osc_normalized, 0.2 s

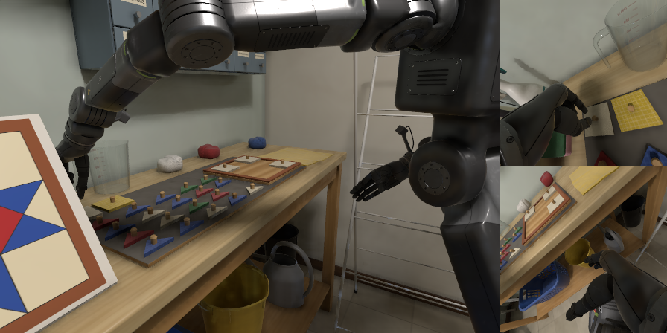R 255 -8 -9, -21 87 -45, 91 0 -42, 96, tips 15 -12 123, 21 106 124, 4 106 125, -13 107 122, -28 104 102. L 367 774 72, 0 0 -100, -67 -75 0, 1, tips 15 -35 124, 16 -60 125, 7 -43 73, -10 -40 66, -21 -39 59. Base. Camera -390 665 305, 88 -39 -26, -41 -91 -1

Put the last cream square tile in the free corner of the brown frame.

[0.000, 0.000, 0.000, 0.000, 0.000, 0.000, -1.00, 0.000, 0.000, 0.000, 0.000, 0.000, 0.000, 0.000, 0.000, 0.000, 0.000, 0.000, 0.000, 0.000, 0.000, 0.000, -0.004, 0.004, -0.028, 0.000, -0.001, -0.022, 0.80, 0.000, 0.000, 0.000, 0.000, 0.000, 0.000, 0.000, 0.000, 0.000, 0.000, 0.000, 0.000, 0.000, 0.000, 0.000, 0.000, 0.000, 0.000]
